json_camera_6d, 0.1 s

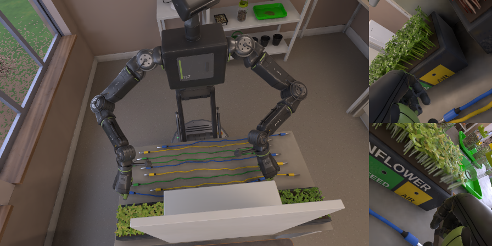R -272 325 996, -9 53 84, -16 83 -54, 11, tips 17 28 105, 18 64 107, 6 44 74, -10 40 65, -21 39 59. L 380 245 969, 27 48 83, -30 -78 55, 12, tips 17 -28 106, 18 -66 108, 6 -43 74, -10 -40 66, -21 -39 60. Base. Camera 1035, -10 -55 -83
{"right": {"position": [-0.272, 0.325, 0.996], "rotation": [0.983, 0.182, -0.012, -0.160, 0.829, -0.535], "gripper": 0.011, "thumb": [0.017, 0.028, 0.105], "index": [0.018, 0.064, 0.107], "middle": [0.006, 0.044, 0.074], "ring": [-0.010, 0.040, 0.065], "little": [-0.021, 0.039, 0.059]}, "left": {"position": [0.380, 0.245, 0.969], "rotation": [-0.913, 0.403, 0.066, -0.304, -0.777, 0.551], "gripper": 0.012, "thumb": [0.017, -0.028, 0.106], "index": [0.018, -0.066, 0.108], "middle": [0.006, -0.043, 0.074], "ring": [-0.010, -0.040, 0.066], "little": [-0.021, -0.039, 0.060]}, "base": [0.000, 0.000, 0.000]}

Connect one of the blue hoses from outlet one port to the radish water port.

{"right": {"position": [-0.271, 0.330, 1.003], "rotation": [0.995, 0.066, 0.071, -0.016, 0.836, -0.548], "gripper": 0.012, "thumb": [0.017, 0.028, 0.107], "index": [0.017, 0.066, 0.108], "middle": [0.006, 0.044, 0.074], "ring": [-0.010, 0.040, 0.066], "little": [-0.021, 0.039, 0.060]}, "left": {"position": [0.380, 0.245, 0.969], "rotation": [-0.913, 0.403, 0.066, -0.304, -0.777, 0.551], "gripper": 0.012, "thumb": [0.017, -0.028, 0.106], "index": [0.018, -0.066, 0.108], "middle": [0.006, -0.043, 0.075], "ring": [-0.010, -0.041, 0.066], "little": [-0.021, -0.039, 0.060]}, "base": [0.000, 0.000, 0.000]}
